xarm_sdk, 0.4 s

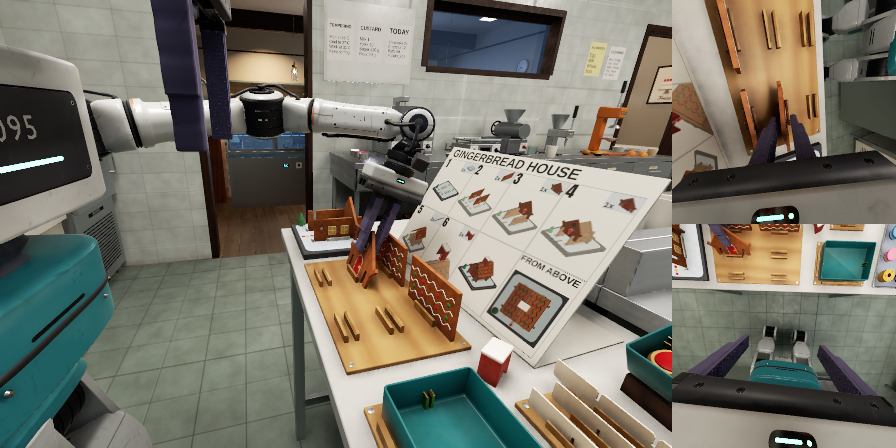R 303 36 1173, 0 0 -100, 0 -100 0, 128. L 545 254 934, -33 -4 -94, -94 -11 33, 24. Camera 382 -320 1193, 15 93 -33, 99 -16 2
right.set_servo_cartesian([302.8, 35.5, 1172.9, -180.0, 0.0, 0.0])
right.set_gripper_position(850)
left.set_servo_cartesian([545.0, 254.4, 933.5, 160.6, 0.2, -83.1])
left.set_gripper_position(158)

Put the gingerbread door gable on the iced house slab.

right.set_servo_cartesian([302.7, 35.6, 1172.7, -180.0, 0.0, 0.0])
left.set_servo_cartesian([544.4, 255.3, 930.8, 160.6, 0.1, -83.1])
